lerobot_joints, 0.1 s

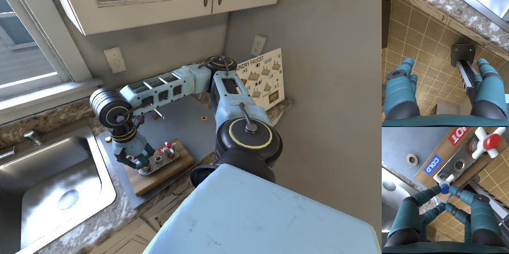R joints 86 68 -83 135 -89 94 51, 345 -209 143, 0 0 -100, -96 -28 0, 12, tips 19 -15 130, 19 14 129, -19 6 127, -19 -6 127. L joints 4 120 21 117 -52 97 -56, 350 321 329, 0 0 -100, 0 -100 0, 112, tips 19 66 131, 19 -66 131, -19 -66 131, -19 66 131. Torso joints 777. Base. Head -63 47. Camera 89 -71 563, 31 -61 -73, -89 -45 0
{"right_j1.pos": 85.8, "right_j2.pos": 67.6, "right_j3.pos": -82.8, "right_j4.pos": 135.1, "right_j5.pos": -88.9, "right_j6.pos": 93.5, "right_j7.pos": 51.2, "right_grip.pos": 11, "right_thumb_x.pos": 18.8, "right_thumb_y.pos": -14.6, "right_thumb_z.pos": 129.6, "right_index_x.pos": 18.6, "right_index_y.pos": 13.6, "right_index_z.pos": 129.4, "right_middle_x.pos": -18.6, "right_middle_y.pos": 5.8, "right_middle_z.pos": 126.9, "right_ring_x.pos": -18.6, "right_ring_y.pos": -5.5, "right_ring_z.pos": 126.9, "left_j1.pos": 4.2, "left_j2.pos": 119.8, "left_j3.pos": 21.1, "left_j4.pos": 116.7, "left_j5.pos": -51.8, "left_j6.pos": 96.6, "left_j7.pos": -56.4, "left_grip.pos": 100, "left_thumb_x.pos": 18.6, "left_thumb_y.pos": 66.1, "left_thumb_z.pos": 131.0, "left_index_x.pos": 18.6, "left_index_y.pos": -66.1, "left_index_z.pos": 131.0, "left_middle_x.pos": -18.6, "left_middle_y.pos": -66.1, "left_middle_z.pos": 131.0, "left_ring_x.pos": -18.6, "left_ring_y.pos": 66.1, "left_ring_z.pos": 131.0, "t1.pos": 776.9, "forward.pos": 0.0, "left.pos": 0.0, "turn_left.pos": 0.0, "pan.pos": -62.9, "tilt.pos": 47.0}

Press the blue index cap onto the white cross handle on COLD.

{"right_j1.pos": 85.2, "right_j2.pos": 67.4, "right_j3.pos": -83.2, "right_j4.pos": 134.8, "right_j5.pos": -89.7, "right_j6.pos": 93.0, "right_j7.pos": 51.0, "right_grip.pos": 0, "right_thumb_x.pos": 18.8, "right_thumb_y.pos": -0.8, "right_thumb_z.pos": 124.6, "right_index_x.pos": 18.6, "right_index_y.pos": -7.4, "right_index_z.pos": 119.4, "right_middle_x.pos": -18.6, "right_middle_y.pos": -6.1, "right_middle_z.pos": 120.7, "right_ring_x.pos": -18.6, "right_ring_y.pos": 6.3, "right_ring_z.pos": 120.7, "left_j1.pos": 4.2, "left_j2.pos": 119.8, "left_j3.pos": 21.1, "left_j4.pos": 116.7, "left_j5.pos": -51.8, "left_j6.pos": 96.6, "left_j7.pos": -56.4, "left_grip.pos": 100, "left_thumb_x.pos": 18.6, "left_thumb_y.pos": 66.1, "left_thumb_z.pos": 131.0, "left_index_x.pos": 18.6, "left_index_y.pos": -66.2, "left_index_z.pos": 131.0, "left_middle_x.pos": -18.6, "left_middle_y.pos": -66.2, "left_middle_z.pos": 131.0, "left_ring_x.pos": -18.6, "left_ring_y.pos": 66.1, "left_ring_z.pos": 131.0, "t1.pos": 776.9, "forward.pos": 0.1, "left.pos": 0.0, "turn_left.pos": 0.0, "pan.pos": -62.9, "tilt.pos": 47.0}
